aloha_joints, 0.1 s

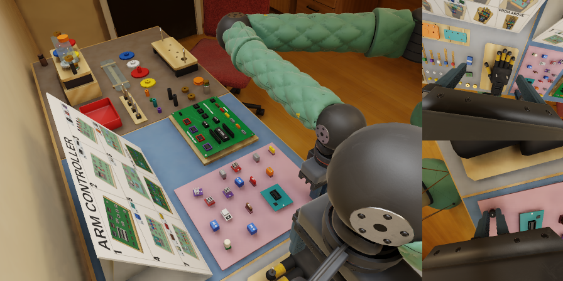R joints 91 39 -85 125 93 -94 -6, 591 -59 22, 0 0 -100, 100 4 0, 15. L joints 105 37 -83 93 -78 105 -122, 806 149 233, 0 0 -100, 0 -100 0, 110. Torso joints 450. Camera 975 213 628, -29 -65 -71, -89 46 -6
[1.826, 0.642, -1.449, 1.616, -1.356, 1.828, -2.128, 1.00, 1.580, 0.680, -1.490, 2.189, 1.616, -1.638, -0.102, 0.13, 0.450]

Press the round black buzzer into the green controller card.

[1.825, 0.642, -1.449, 1.616, -1.357, 1.828, -2.128, 1.00, 1.582, 0.679, -1.488, 2.189, 1.618, -1.640, -0.102, 0.08, 0.450]
